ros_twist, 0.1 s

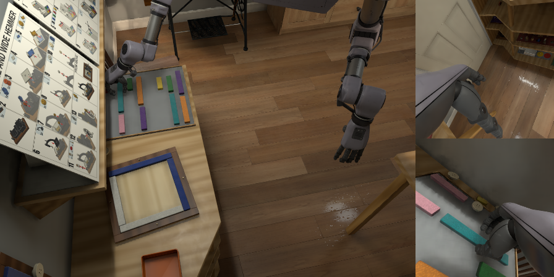R 184 -655 842, 0 0 -100, 51 -86 0, 32, tips 15 23 125, 23 70 125, 5 71 126, -11 40 66, -27 38 59. L 223 299 915, -38 0 -92, -92 -1 38, 96, tips 15 12 123, 26 -105 124, 5 -106 125, -16 -106 122, -40 -102 103. Base. Camera 976 65 1881, -53 -20 -82, -32 95 -3

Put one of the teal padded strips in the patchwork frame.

right_twist: {linear: {x: 0.001, y: 0.000, z: -0.044}, angular: {x: 0.00, y: 0.00, z: 0.00}}
right_gripper: {position: 0.032}
right_thumb: {thumb_x: 0.000, thumb_y: 0.000, thumb_z: 0.000}
right_index: {index_x: 0.000, index_y: 0.000, index_z: 0.000}
right_middle: {middle_x: 0.000, middle_y: 0.000, middle_z: 0.000}
right_ring: {ring_x: 0.000, ring_y: 0.000, ring_z: 0.000}
right_little: {little_x: 0.000, little_y: 0.000, little_z: 0.000}
left_twist: {linear: {x: 0.000, y: 0.000, z: 0.000}, angular: {x: 0.00, y: 0.00, z: 0.00}}
left_gripper: {position: 0.096}
left_thumb: {thumb_x: 0.000, thumb_y: 0.000, thumb_z: 0.000}
left_index: {index_x: 0.000, index_y: 0.000, index_z: 0.000}
left_middle: {middle_x: 0.000, middle_y: 0.000, middle_z: 0.000}
left_ring: {ring_x: 0.000, ring_y: 0.000, ring_z: 0.000}
left_little: {little_x: 0.000, little_y: 0.000, little_z: 0.000}
cmd_vel: {linear: {x: 0.000, y: 0.000}, angular: {z: 0.00}}
